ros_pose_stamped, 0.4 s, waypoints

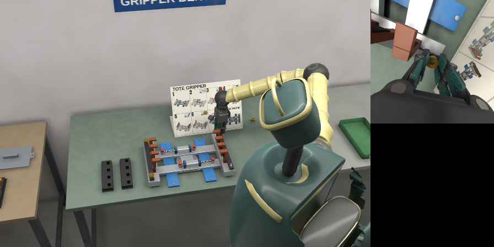R 695 -457 97, -1 -1 -100, 89 -46 0, 23. Base. Camera -256 759 1568, 52 -51 -68, -69 -72 2
pose: {position: {x: 0.6950, y: -0.4572, z: 0.0972}, orientation: {x: 0.854, y: 0.521, z: -0.004, w: 0.001}}
gripper: {position: 0.0229}
base: {forward: 0.0000, left: 0.0000, turn_left: 0.000}

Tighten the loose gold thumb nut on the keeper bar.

pose: {position: {x: 0.6948, y: -0.4570, z: 0.0976}, orientation: {x: 0.897, y: 0.441, z: -0.004, w: 0.000}}
gripper: {position: 0.0330}
